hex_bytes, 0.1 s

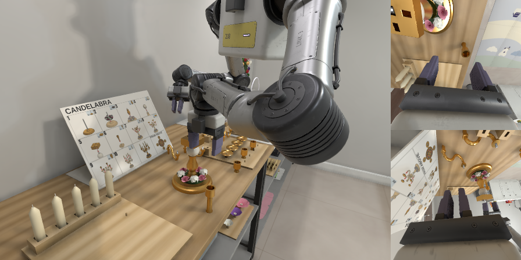R -76 272 1002, -10 82 -56, 98 0 -19, 15. L 35 278 622, 0 100 1, 81 0 -59, 68. Base. Camera 473, 1 34 94, 100 -2 0

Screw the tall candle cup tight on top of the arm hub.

800800800800800800D817C086E885800800800470800800800
